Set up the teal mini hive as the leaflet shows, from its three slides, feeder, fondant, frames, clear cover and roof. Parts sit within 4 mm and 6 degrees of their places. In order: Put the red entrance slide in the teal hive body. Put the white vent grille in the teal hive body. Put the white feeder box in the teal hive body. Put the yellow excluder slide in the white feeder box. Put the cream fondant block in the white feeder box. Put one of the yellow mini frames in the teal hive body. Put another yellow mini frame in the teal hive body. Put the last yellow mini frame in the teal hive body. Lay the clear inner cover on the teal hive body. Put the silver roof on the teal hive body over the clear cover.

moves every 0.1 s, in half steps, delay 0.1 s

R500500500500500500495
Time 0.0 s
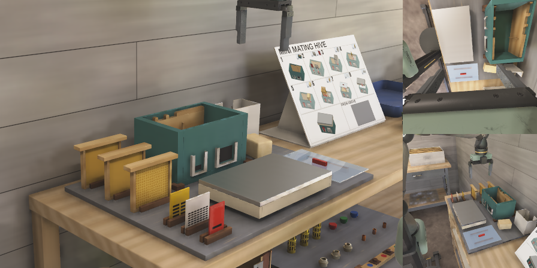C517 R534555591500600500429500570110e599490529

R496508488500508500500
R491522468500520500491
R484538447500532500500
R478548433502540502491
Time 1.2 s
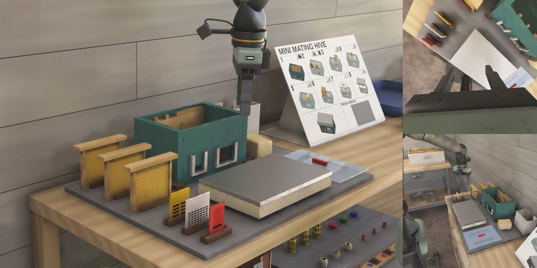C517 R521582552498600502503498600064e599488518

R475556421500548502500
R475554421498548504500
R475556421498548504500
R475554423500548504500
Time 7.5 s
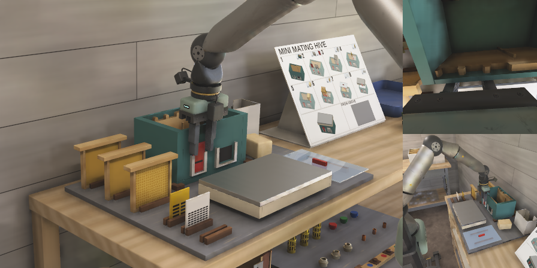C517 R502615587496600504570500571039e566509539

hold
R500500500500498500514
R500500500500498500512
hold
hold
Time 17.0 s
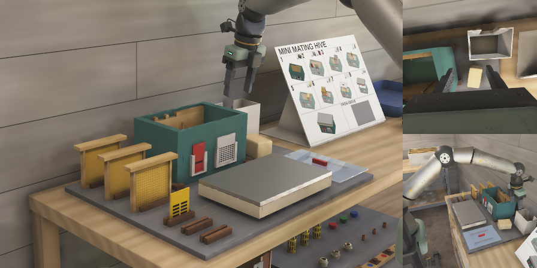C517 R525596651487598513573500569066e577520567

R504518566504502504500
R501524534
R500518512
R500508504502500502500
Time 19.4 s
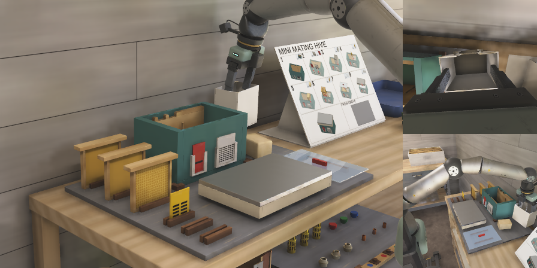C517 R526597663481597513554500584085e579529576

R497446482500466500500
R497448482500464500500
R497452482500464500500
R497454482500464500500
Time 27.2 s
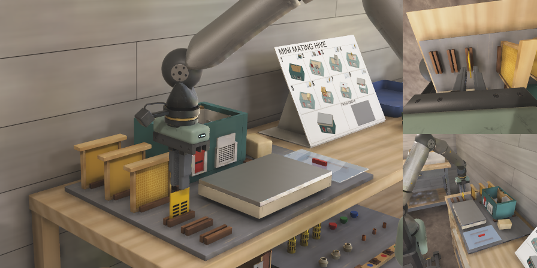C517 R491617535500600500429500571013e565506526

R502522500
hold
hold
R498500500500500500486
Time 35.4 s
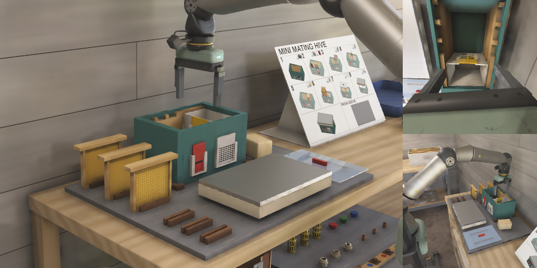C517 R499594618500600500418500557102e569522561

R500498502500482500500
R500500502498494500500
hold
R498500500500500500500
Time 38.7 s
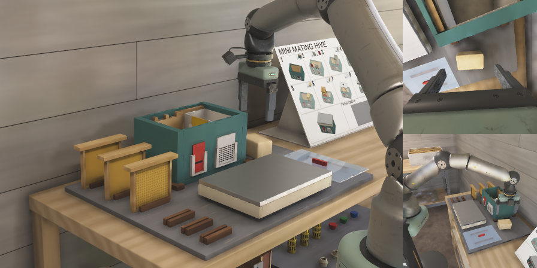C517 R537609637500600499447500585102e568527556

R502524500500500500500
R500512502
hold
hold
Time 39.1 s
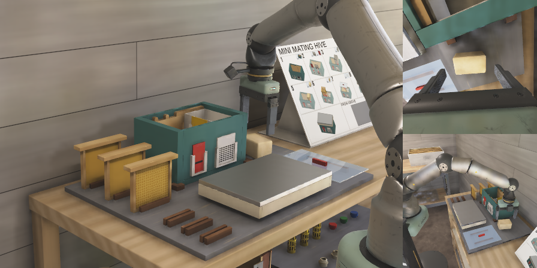C517 R538616638500600500448500585102e568529557

R500518500500500500492
R502534500500500500488
R502536500
R502526500
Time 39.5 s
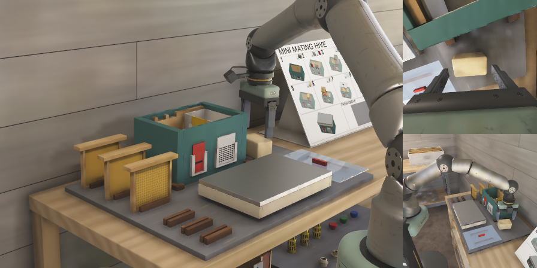C517 R538619638500600500448500585090e568530558

R500514500
hold
hold
R500500500500500500476
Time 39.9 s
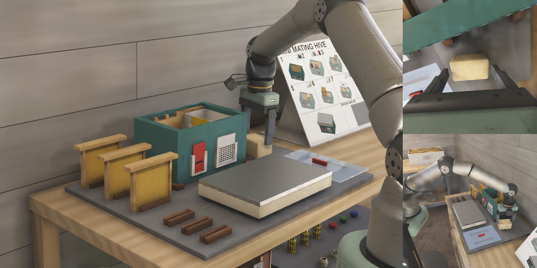C517 R539623638500600500448500585090e568532559

hold
hold
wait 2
R500490500
R498476500
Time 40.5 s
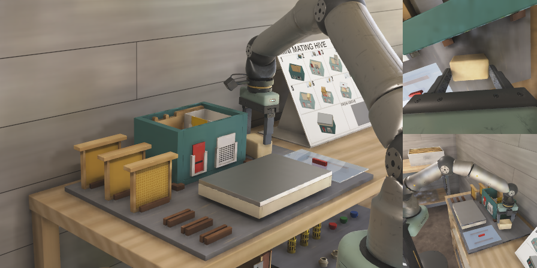C517 R539623638500600500448500585079e568532559

R494450498500496500500
R488426496500492500500
R486408494500490500500
R484402493500490500500
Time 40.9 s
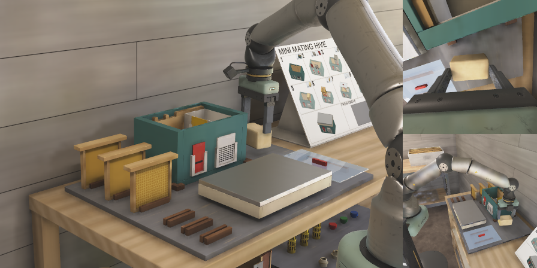C517 R537613637500600500445500584079e568528557

R482402491500490500500
R476404489500488500500
R467412483500488500500
R453426478500490500500
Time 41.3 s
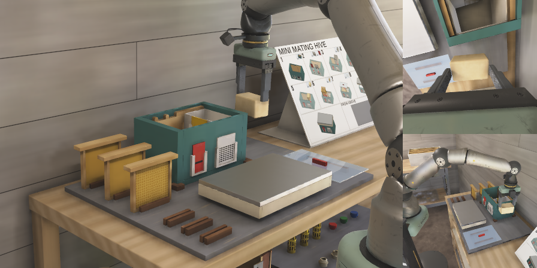C517 R533592635500600500438500579079e567522552

R435462470500490500500
R419494461500490500500
R417512459500490500500
R427516466500490500500
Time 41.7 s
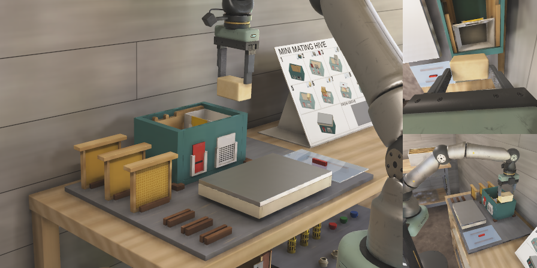C517 R519583629500600500432500574079e561520549

R453518478
R474520489500498500500
R490512494
R494506496
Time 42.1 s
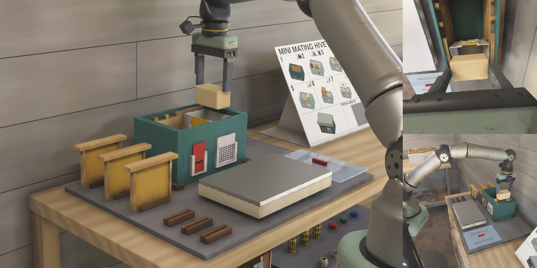C517 R508587624500600500429500570079e556521547

hold
hold
hold
R502516502498498504500
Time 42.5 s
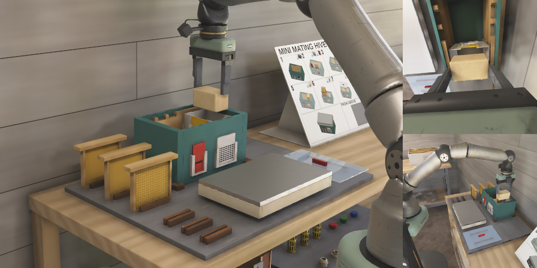C517 R507588623500600500429500570079e555521547

R502538504496498506500
R502558504
R498570500
R500564498
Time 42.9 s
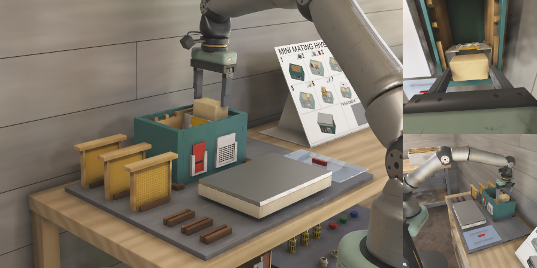C517 R507598624498600498428500570079e556523549

R502552500
R500542500
R500532500
R500516498
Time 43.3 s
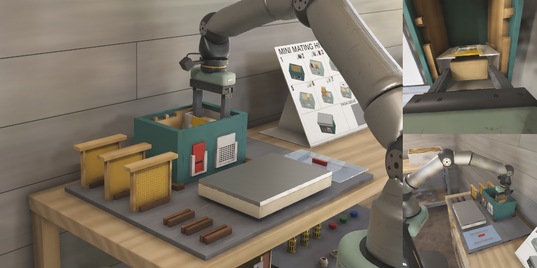C517 R507609624498600498428500570079e556526551

hold
R500498500498500500500
hold
R500500500
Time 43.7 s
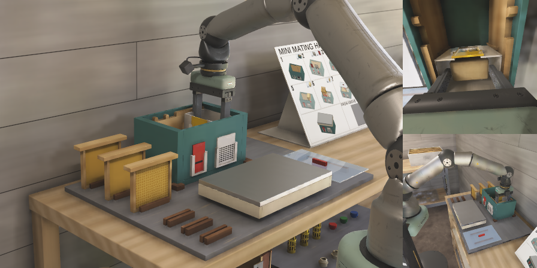C517 R507610624498600497428500570079e555527551

hold
hold
R500500500500500500514
R500500500500500500504
R500490500
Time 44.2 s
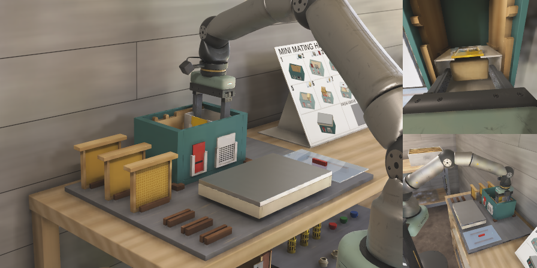C517 R507611624498600497428500570086e555527552

R500470500
R500450500
R500440500
R491446482500500500493
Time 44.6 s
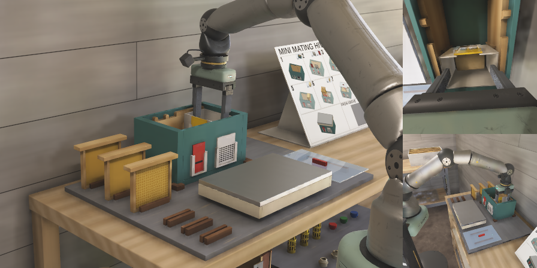C517 R507605624498600497428500570083e556525550

R478466449
R466480425502498500493
R463486413502498498500
R461490409500500498493e498456452
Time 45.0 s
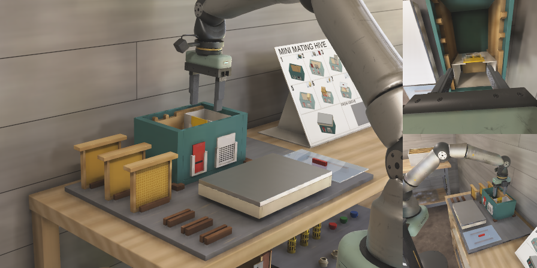C517 R503596614497600498428499569069e556517543

R459494409
R459500409500500500495
R459504407
R459506407500500498500
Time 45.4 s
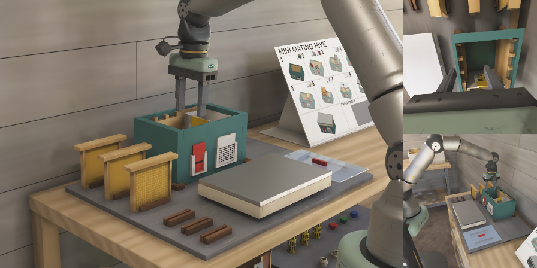C517 R494595594498600499428499569057e555508532

R459508407
R457508407500500498493
R459510409
R461512411502498500500
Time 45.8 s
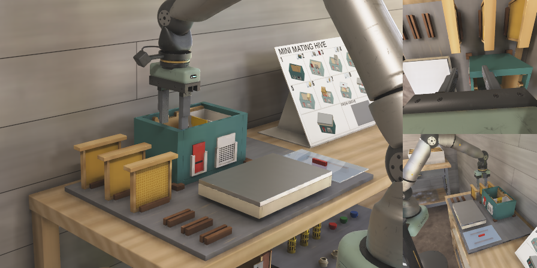C517 R485596573499600499428500569050e552503523

R463510417
R472514435
R483522463
R492520486
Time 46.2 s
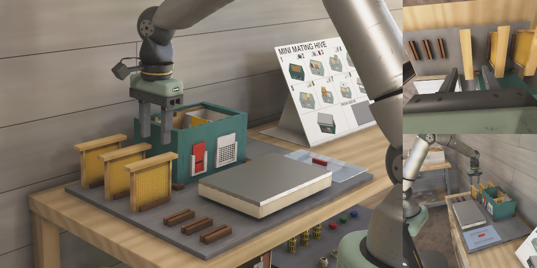C517 R477599555499600501427499569050e548501516

R496512494
hold
hold
hold
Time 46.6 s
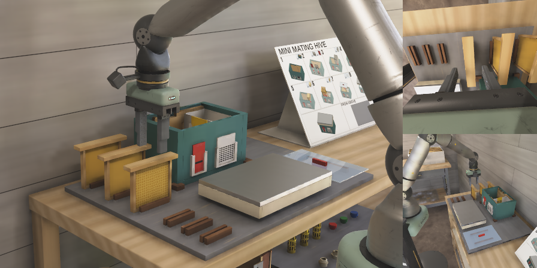C517 R476602553499600500427499569050e547501516

R500518500500502498490
R500534500500502498484
R500534500
R500524500500502500500
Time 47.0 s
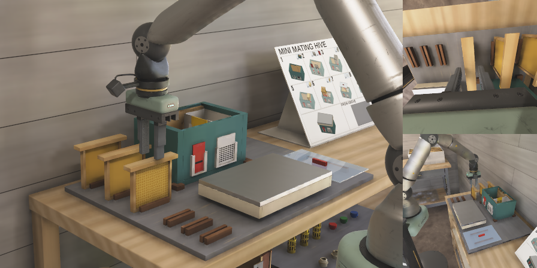C517 R476607553500600500428500570034e546503517

R500514498
hold
hold
R500500502500500500480
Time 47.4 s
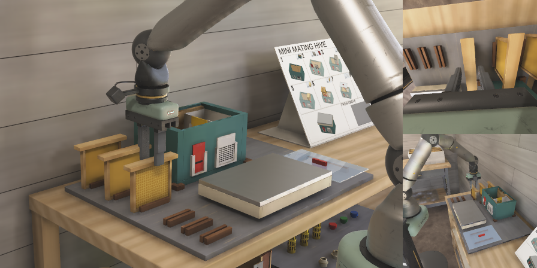C517 R476610553500600500429500570034e544504517

hold
R500500500
hold
R500496500
R500482500
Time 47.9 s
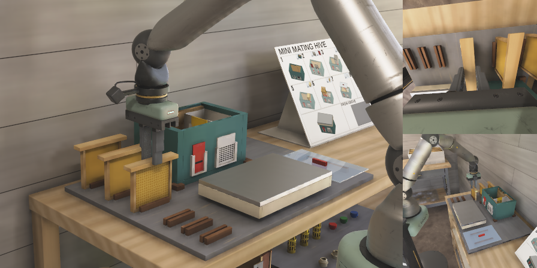C517 R476610553501600500429500570023e544504517

R500466502500502500500
R502456506500514500500
R504452512500526500500
R503448518500532500500
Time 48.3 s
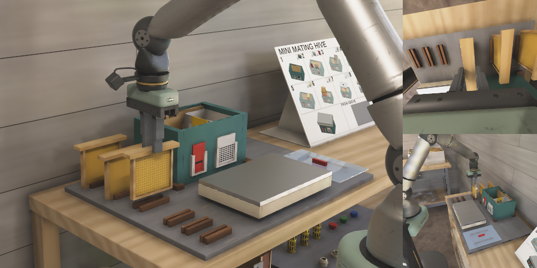C517 R476602554500600500434500575023e546502516

R505446520500536500500
R505446518498538500500
R505450518498536500500
R503454520500536500500
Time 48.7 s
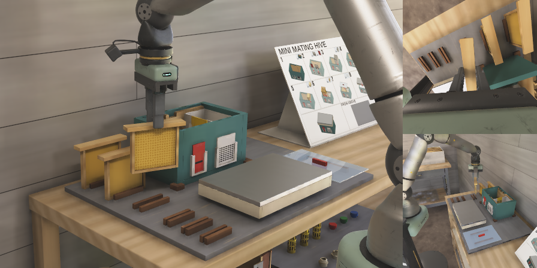C517 R477590558500600499457501590023e549500513

R503456520500538500500
R505458522500536500500
R507460528500536498500
R509456538500536500500
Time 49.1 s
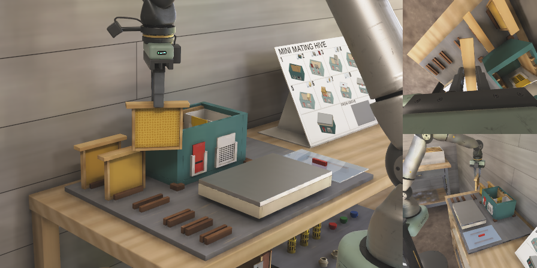C517 R478580563500600499484501599023e549499512

R512456550500538500500
R516468561500538500500
R514482562500536500500
R514492560500536500500
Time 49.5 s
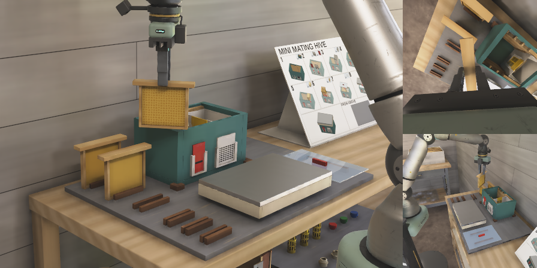C517 R481572574500600499513501599023e549500515

R514494558500538500500e493520532
R514498556500536500500e493520532
R512498556502536500500e491522530
R512498556502538500500
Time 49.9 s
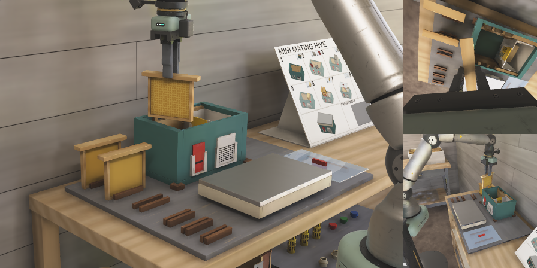C517 R484571587500600499540501592023e547505522

R514500556500536500500
R514502554500534500500
R512502550500532500500
R507508536500522500500
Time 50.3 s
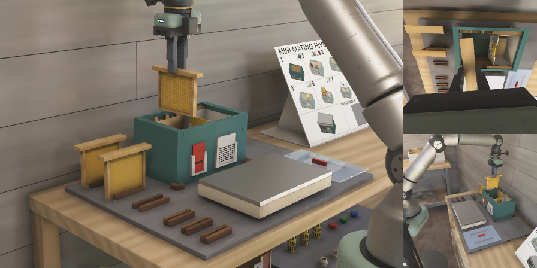C517 R487571600500600499564500577023e544511529

R503516520500512500500
R502512508
R502504504500502500500
hold
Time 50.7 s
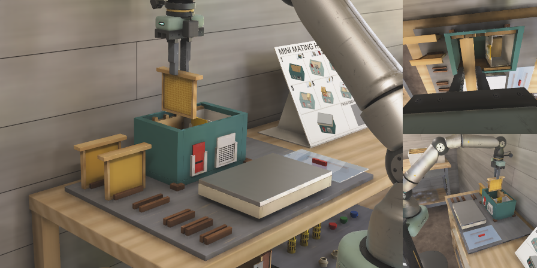C517 R488573604500600499570501572023e543514532

hold
hold
R500520498
R500544498
R500564500
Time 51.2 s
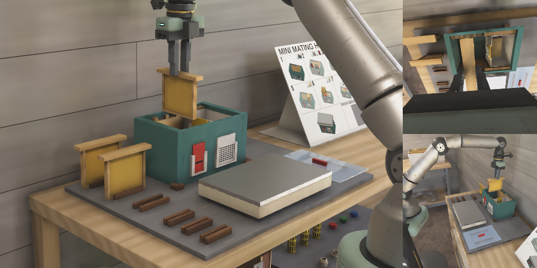C517 R488575604500600499570501571023e543514532

R500576500
R500580500
R500576500
R500560500
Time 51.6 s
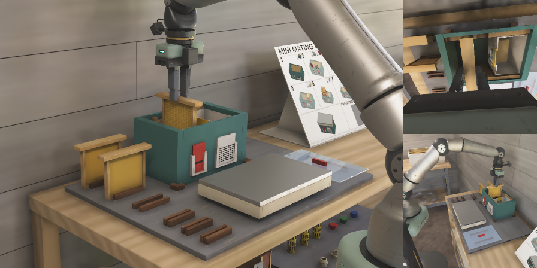C517 R488591604500600499570501571023e542516533

R500542500
R500532500
R500526500
R500512500
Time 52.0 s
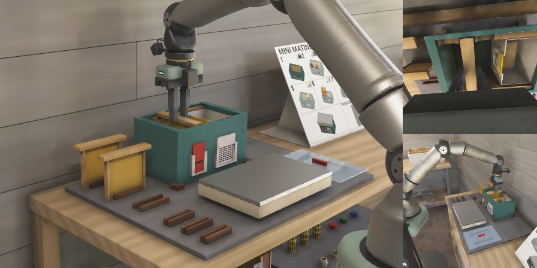C517 R488602604500600499570501571023e541518535

R500502500
hold
hold
R500500500500500500515
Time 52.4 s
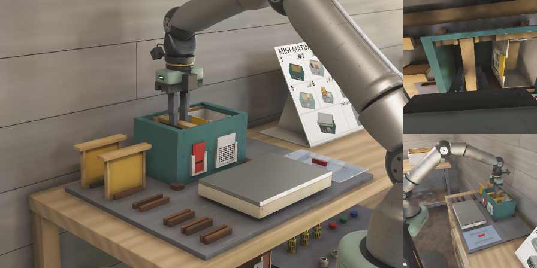C517 R488604604500600499570501571023e540519535

R500500500500500500509
hold
hold
R500492500
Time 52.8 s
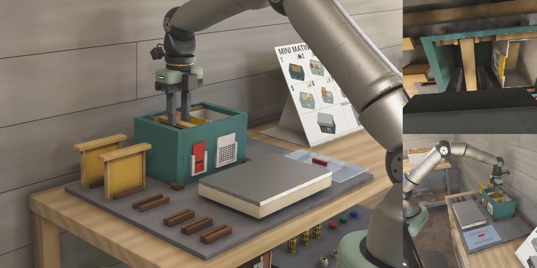C517 R488604604500600499570501571032e540519535

R500476500
R494470492500512500500
R483476475500532500500
R471482463500548500507
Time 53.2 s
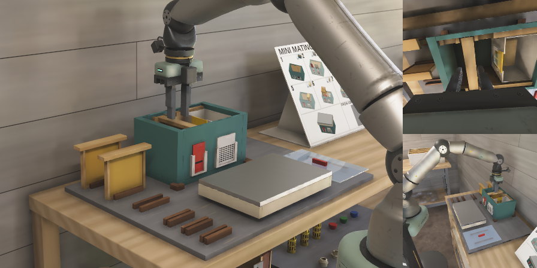C517 R487599602500600499575501566032e540517534

R467484457500556500500
R465488455500558498504
R464494451500558498500
R462498449500558500500
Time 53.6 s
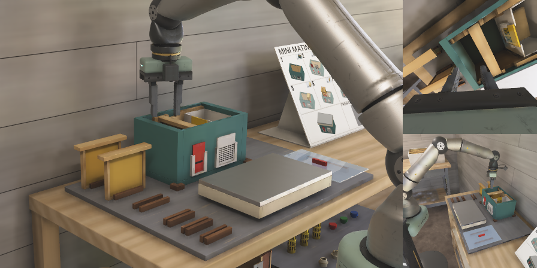C517 R480596593500600500596500529043e536515527

R462502449500558500500
R462506451500558500507
R463508455500558500500
R465506457500560500500
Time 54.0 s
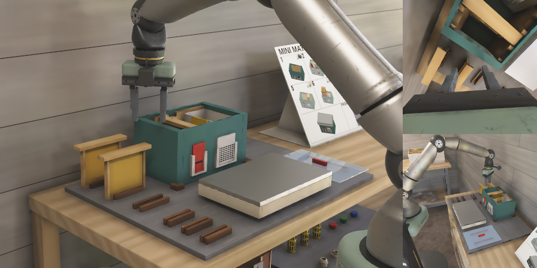C517 R471597582500600500599500485050e531514519

R465508455500560500500
R465510455500556500500
R469510459500554500500
R475514467500542500500
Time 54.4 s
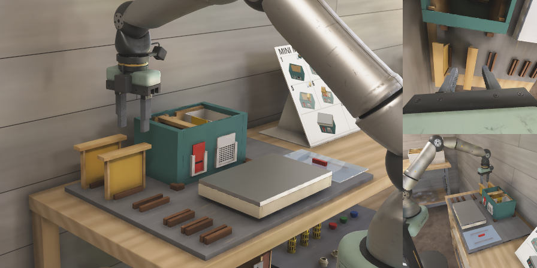C517 R464598572500600500583500444050e526514512

R485520479500524500500
R494520492500510500500
R498512496
R498504498500500500500
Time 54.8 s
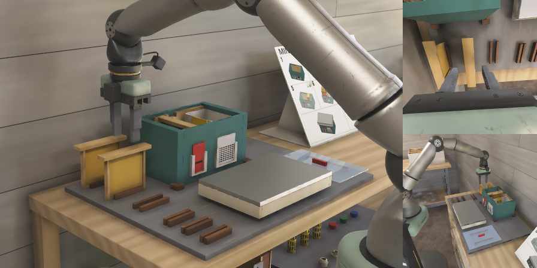C517 R461602568500600500572500430050e523516508

hold
R500502500
hold
hold
R500516500500500500490
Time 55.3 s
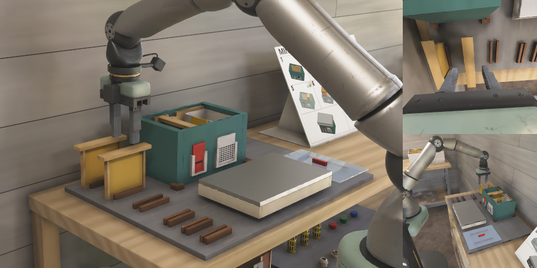C517 R461603568500600500572500431050e523516508

R500530500500500500484
R498534500
R500526500
R500514500
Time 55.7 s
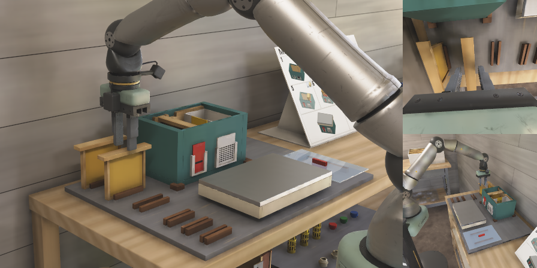C517 R460608568500600500572500431034e521518509

hold
R500500500
R500500500500500500481
hold
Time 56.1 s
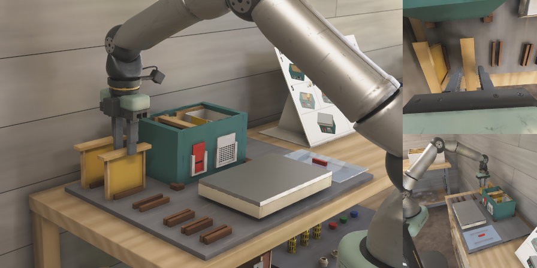C517 R461610568500600500572500431034e521518509

hold
hold
R500496500
R500482500500500500490
R500466500500498500500
